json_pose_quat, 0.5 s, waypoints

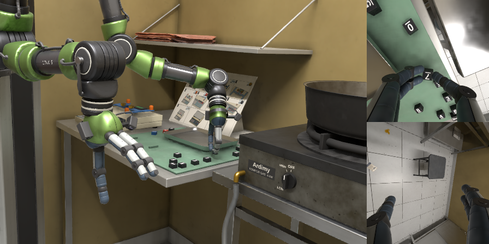R 336 -398 148, 48 -34 -81, 66 -47 58, 126, tips 0 -75 146, 12 74 147, -12 74 147. L 504 240 45, 0 1 -100, 19 -98 -1, 15, tips 0 16 145, 12 -16 147, -12 -17 146. Base. Camera 498 -1076 423, -8 97 -21, 99 9 5
{"right": {"position": [0.336, -0.398, 0.148], "rotation": [0.272, 0.845, 0.438, 0.142], "gripper": 0.126, "thumb": [0.000, -0.075, 0.146], "index": [0.012, 0.074, 0.147], "middle": [-0.012, 0.074, 0.147]}, "left": {"position": [0.504, 0.240, 0.045], "rotation": [0.003, -0.996, -0.093, 0.001], "gripper": 0.015, "thumb": [0.000, 0.016, 0.145], "index": [0.012, -0.016, 0.147], "middle": [-0.012, -0.017, 0.146]}, "base": [0.000, 0.000, 0.000]}

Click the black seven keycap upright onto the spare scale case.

{"right": {"rotation": [0.273, 0.845, 0.438, 0.142]}, "left": {"position": [0.391, 0.322, 0.061], "rotation": [0.066, -0.978, 0.195, -0.014], "gripper": 0.000, "thumb": [0.000, 0.009, 0.142], "index": [0.012, -0.009, 0.144], "middle": [-0.012, -0.011, 0.144]}}
